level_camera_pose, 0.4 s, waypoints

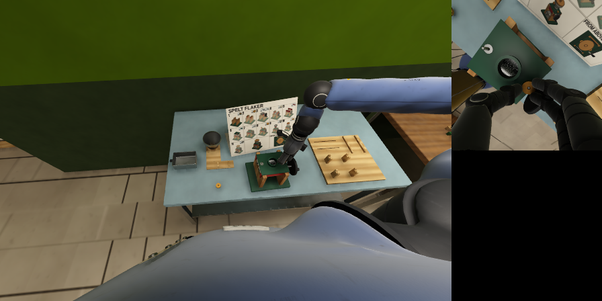R 286 706 409, 0 100 0, 69 0 73, 15, tips 0 -20 176, 15 19 178, -15 17 178. Base. Camera 885, 0 84 54, 100 0 0
R572677352500600500569500573015t500500500i500500500m500500500 B500500500

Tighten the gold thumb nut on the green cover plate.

R572677352500600500567500574015t500500501i500499500m500501500
